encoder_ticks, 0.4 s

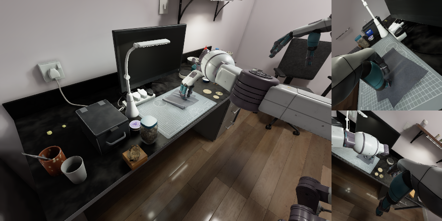R joints 152 49 -72 132 -93 101 -99, 570 -109 336, 0 0 -100, 100 0 0, 119, tips 21 -14 152, 30 130 154, 6 130 155. L joints 131 11 -100 56 69 -108 129, 953 96 28, 0 0 -100, -5 -100 0, 22, tips 21 -36 153, 30 -79 154, 6 -79 155. Torso joints 221. Camera 499 784 530, 53 -59 -61, -71 -70 6
3774,2609,1226,3546,994,3199,918,119,21,-14,152,30,130,154,6,130,155,3539,2168,912,2683,2831,821,3514,22,21,-36,153,30,-79,154,6,-79,155,221

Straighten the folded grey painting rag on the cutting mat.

3773,2609,1226,3546,993,3199,917,119,21,-14,152,30,130,154,6,130,155,3541,2193,910,2733,2822,830,3506,23,21,-36,153,30,-80,154,6,-79,155,221
